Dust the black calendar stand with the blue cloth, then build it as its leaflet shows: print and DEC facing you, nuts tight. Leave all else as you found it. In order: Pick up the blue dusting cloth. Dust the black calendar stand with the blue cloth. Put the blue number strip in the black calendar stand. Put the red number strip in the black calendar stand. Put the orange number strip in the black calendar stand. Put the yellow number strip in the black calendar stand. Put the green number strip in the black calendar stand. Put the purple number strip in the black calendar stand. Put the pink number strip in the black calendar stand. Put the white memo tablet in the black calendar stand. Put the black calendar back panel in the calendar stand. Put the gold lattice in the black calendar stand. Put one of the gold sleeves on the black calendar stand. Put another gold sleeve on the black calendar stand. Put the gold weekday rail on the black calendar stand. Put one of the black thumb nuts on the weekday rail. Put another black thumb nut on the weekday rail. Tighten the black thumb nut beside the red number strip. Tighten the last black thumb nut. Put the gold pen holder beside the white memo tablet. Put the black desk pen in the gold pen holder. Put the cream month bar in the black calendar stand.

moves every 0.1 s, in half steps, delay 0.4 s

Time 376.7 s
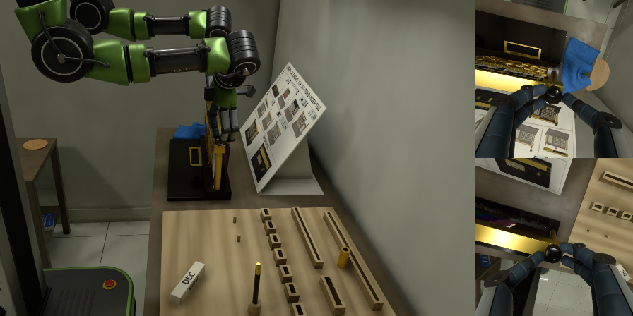C529 R496606479500600499555499417024t500477644i512517646m488518645e422548440 L485606558501600500469501595024t500521644i512481646m488481646e404549542

Rt500501501i500501500m500499501 L500498500t500503501i500502501m500503500
Rt500502501 Lt500499500i500501500m500502499
Ri500501501 Lt500492498i500505499m500506498
Rt500501500i500498500m500499500 Lt500485495i500510496m500510496
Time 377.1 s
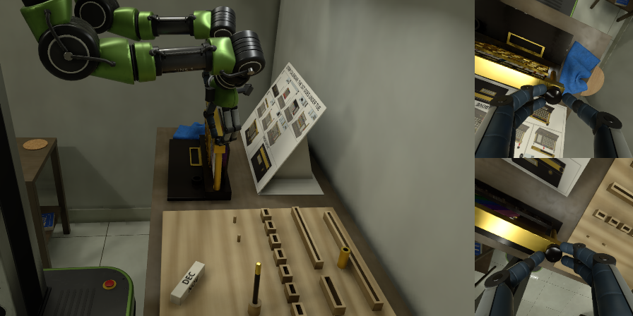C529 R496606478500600500564500423023t500477644i512518646m488518646e424547441 L485606558500600500459500591024t500521644i512481646m488481646e406549542

Rt500508497i500493498m500494498 Lt500486495i500511496m500511496
Rt500514495i500488496m500489496 Lt500486495i500512496m500511496
R500498498500504500500t500514494m500489495 L498498498500504500500
R500498498500526500500t500515495i500488496m500488496 L498498498500528500500m500511497
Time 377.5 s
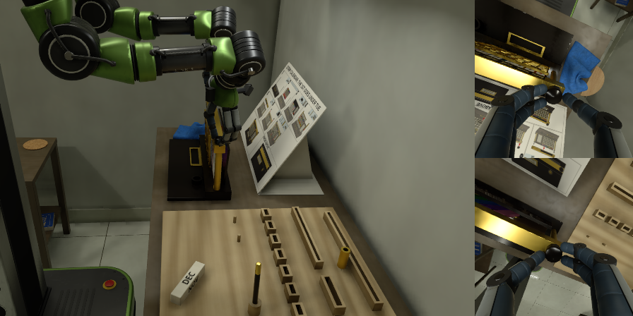C529 R496606479500600500564500423023t500478645i512519646m488517646e424547441 L485606558500600500459500591022t500521644i512482646m488483646e406549542

R500498498498556500500i500488496 L496498499498556500500
R498498498498588500500 L496498499498588500500
R498498498500612500500 L496498499500610500500
R498498498500626498500m500490496 L496498499500626500500
R500498498502632498500 L496498499502632500500
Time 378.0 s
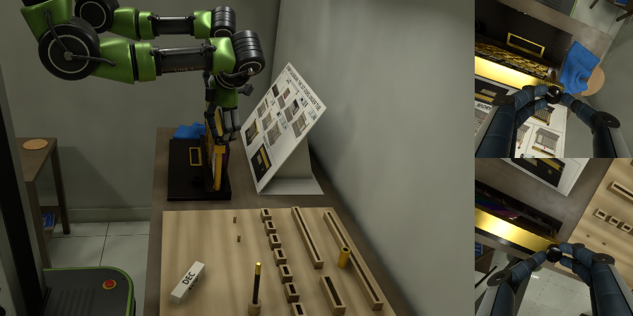C529 R496606479499600500561500421018t500480644i512516646m488515645e424548441 L485606558500600500462500592018t500519644i512483646m488484645e405549542

R500498498502636498500 L496498499502634500500
R500498498502634498500 L496500499502632498500
R500498498502622498500 L496500501502622498500
R500498498501604496500 L496500501499604496500
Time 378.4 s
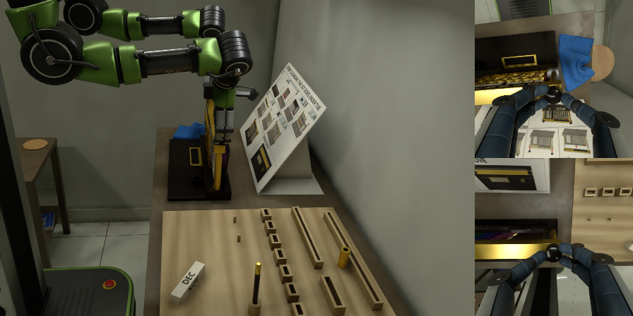C529 R496606479498600499514499401018t500480644i512515646m488515646e415550438 L485606558499600499513501599018t500519644i512483646m488484646e397551542

R500498498501570496500 L496500501499572496500
R500498498501540496500
hold
hold
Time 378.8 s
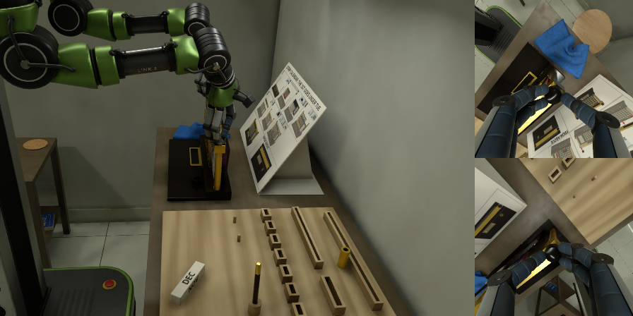C529 R496606479498600500446498416018t500480644i512515646m488514646e405552436 L485606558498600500575502566018t500519644i512484645m488485646e387552542

hold
hold
Rt500511496i500492497m500492497 Lt500490497i500507498m500508497
R500500498498492500500t500504499i500497499m500497499 L496500501500492502500t500497499i500502499m500503499
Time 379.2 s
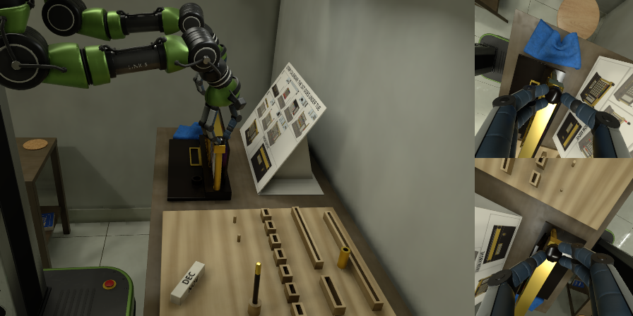C529 R496606479499600501423500436017t500480644i512515646m488514646e402552435 L485606558500600500592500540018t500519644i512484645m488485646e383552542

R500500498498456500500t500499500i500501500m500501500 L498500500500456502500t500501500i500499500m500499500
R500498498498414500500t500498500i500502500m500502500 L498500502500414502500t500502500i500498500m500498500
R500500498500380500500t500498500i500502500m500503500 L498500500500380500500i500498500m500498500
R500500498500362500500i500502500 L498500500502362500500
R498500500502354500500 L500498500504356499500
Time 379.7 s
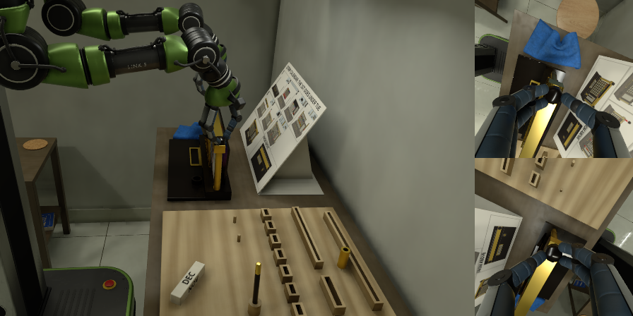C529 R496606479499600501423500437018t500480644i512516646m488515646e402552435 L485606558500600500591500540018t500519644i512484646m488485646e383552542

R498496500502352500500 L500496500504354499500
R498496500502352502500 L500496500502354500500t500499499
R500496500502360502500t500501499 L500498498502362500500
R500498500502398502500 L498498498502398502500
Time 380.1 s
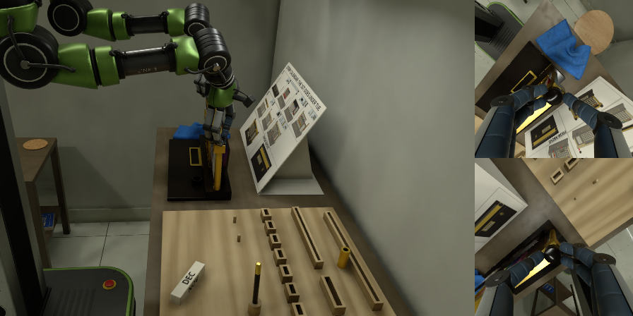C529 R496607478499600498474498403025t500476645i512518646m488518646e410551437 L485607558499600498551502586024t500522644i512482646m488482646e391551542

hold
R498498500500476502500 L498498498500476502500
Rt500501500
hold
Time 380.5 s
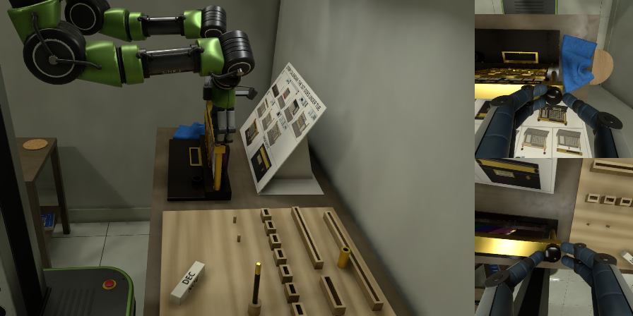C529 R496606478500600499542499409025t500476645i512519646m488518646e420549439 L485606558501600499485501599024t500522644i512481646m488481646e401550542

Lt500500501
R498500498t500501502i500498501m500498501 L498498500t500504502i500502501m500502501
Rt500502502 Lt500500501i500501500m500501500
Rt500499500i500501500m500501500 Lt500493498i500505499m500506498
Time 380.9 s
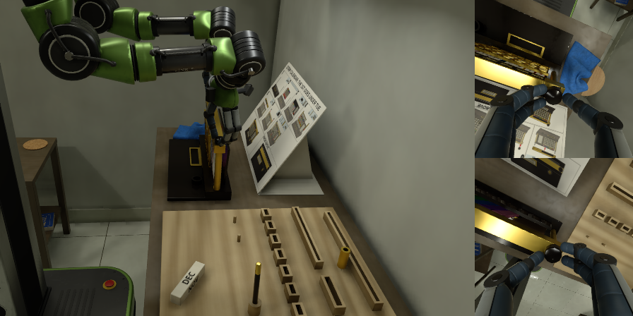C529 R496606478500600499564500423024t500477644i512519646m488518646e424547441 L485607558500600500460500592023t500522644i512481646m488481646e405549542

Rt500504498i500497498m500498498 Lt500487496i500508497m500509497
Rt500510496i500493497m500493497 Lt500487495i500509496m500510496
Rt500516494i500488496m500489496 Lt500489496i500509497m500510497
R498498500500504500500 L498498498500504500500t500488496i500511497m500512496
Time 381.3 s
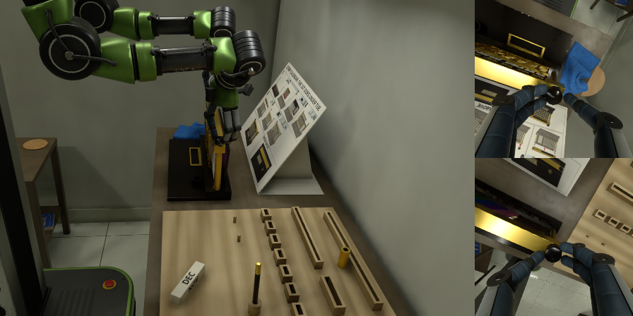C529 R496606478499600499564500423023t500477646i512518647m488517647e424547441 L485606558500600500460500592024t500523645i512482646m488482646e406549542

R498498498500526500500t500515495i500488496m500490497 L498498498500526500500
R498498498500556500500 L498498498500554500500
R498498498502588498500 L498498498500588500500
R498498498502612498500 L496498499500612500500
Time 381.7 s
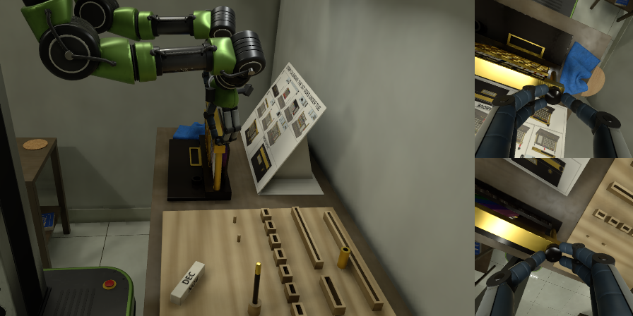C529 R496606478499600499564500423019t500479644i512516646m488515645e424547441 L485606558500600500460500592019t500519644i512484645m488483646e405549542

R498498500502626498500 L498498500500626498500
R498498500502632500500 L498498500502632498500t500487495i500510496
R500498500502634500500 L498498500502634498500
R500498500502632498500 L498498500502632498500
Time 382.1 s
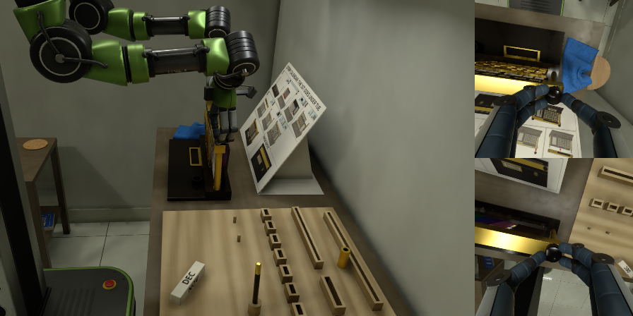C529 R496606478499600499531499405018t500479644i512515646m488514645e418549439 L485606558499600499497501600018t500520644i512484646m488484646e399550542

R500498498502622498500 L498498500502620498500
R500498498501604496500 L496498501499604496500
R500500498501570496500 L498498500499570496500
hold
